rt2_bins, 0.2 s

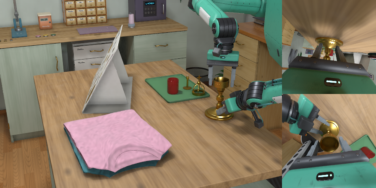R 397 252 134, 0 0 -100, 97 -24 0, 68. L 381 282 33, 36 -71 -61, 89 46 0, 45. Camera 639 1604 646, 4 -92 -38, -100 -4 -2

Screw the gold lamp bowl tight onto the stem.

0 128 128 128 128 128 210 96 128 128 128 128 128 128 151
